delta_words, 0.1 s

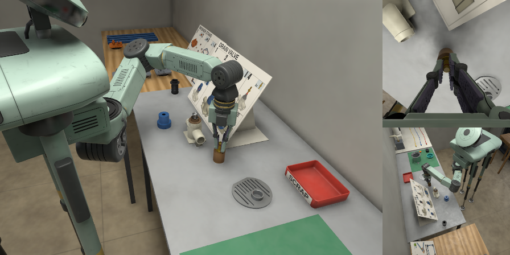R 107 542 699, 0 100 0, 97 0 -23, 10. Base. Camera 611, 1 56 83, 100 -2 0

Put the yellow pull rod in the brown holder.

R right 0 open 38 B500500500
